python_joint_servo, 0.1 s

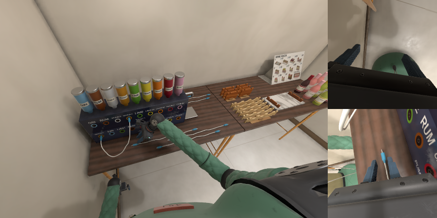R joints 11 19 -32 111 53 -81 -47, 598 17 870, 2 64 -77, 100 -4 -1, 28. L joints -12 5 -7 79 4 -66 6, 440 242 429, 0 0 -100, 0 -100 0, 110. Torso joints 857. Base. Camera 135 -23 1617, 66 -19 -72, -28 -96 0
right.servo_j([0.193, 0.339, -0.560, 1.934, 0.931, -1.421, -0.819])
right.gripper.move(0.028)
left.servo_j([-0.206, 0.089, -0.116, 1.377, 0.067, -1.160, 0.106])
left.gripper.move(0.110)
torso.move(0.857)
base.move(0.000, 0.000, 0.000)

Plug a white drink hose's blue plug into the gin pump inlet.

right.servo_j([0.197, 0.332, -0.583, 1.901, 0.929, -1.400, -0.860])
